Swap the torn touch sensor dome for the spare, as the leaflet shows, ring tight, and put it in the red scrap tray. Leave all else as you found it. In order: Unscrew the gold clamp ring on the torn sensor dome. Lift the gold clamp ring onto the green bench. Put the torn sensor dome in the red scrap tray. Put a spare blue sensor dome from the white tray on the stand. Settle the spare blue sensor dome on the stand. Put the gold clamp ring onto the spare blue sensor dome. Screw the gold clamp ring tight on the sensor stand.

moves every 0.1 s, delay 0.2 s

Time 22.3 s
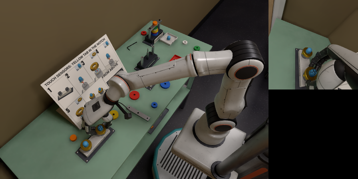C555 R450709343500600500410500457040t521536676i534598678m508595678r486561579l469559572e574608352

R501498500499477499500
R501499500499477500500
R501499500500477500500
R501498500500477499500
R501498500500477499500
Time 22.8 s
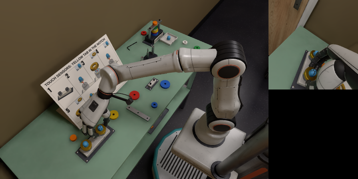C555 R449709343500600500433500426040t521535676i534598678m508595678r486561579l469559572e565610354

R502499500499477499500
R502498500499481499500
R502498500500487499500
R502499500500493499500
hold
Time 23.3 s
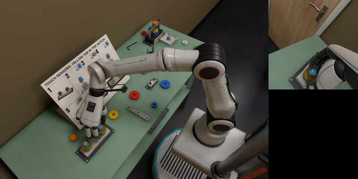C555 R449709342500600500469500405040t522535676i534598678m508595678r486561579l469559572e553615357

hold
R502498500500500500500
R502497500
R502496500
hold
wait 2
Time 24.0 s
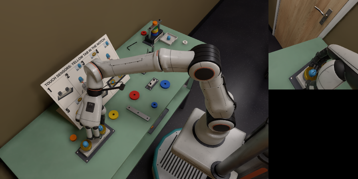C555 R449709342501600500476500403040t521535676i534598678m508595678r486561579l469559572e551616357

hold
hold
hold
R501499500500500500500
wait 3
Rt501515497i498492498m500493498
Rt500503500i500499500m500499500
Rt500499500i500501500m500501500
Rt500499500i500502500m500502500
Rt500499500i500502500m500502500
Rt500498500i500502500m500502500
Rt500493500i500506500m500508500r501498503l500498503
Rt500493500m500509500r501499505l500498504
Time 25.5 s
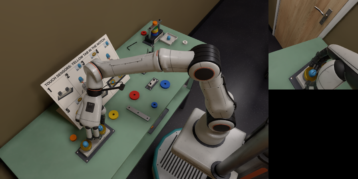C555 R449709342501600500476500403046t521532677i534601678m508597678r486561579l469559572e550616357

Rt500496500i499504500r501496507l501498508
Rr499498508
Rr499499506l501500503
Rr499501505l500500502
Rr500500503l500500502
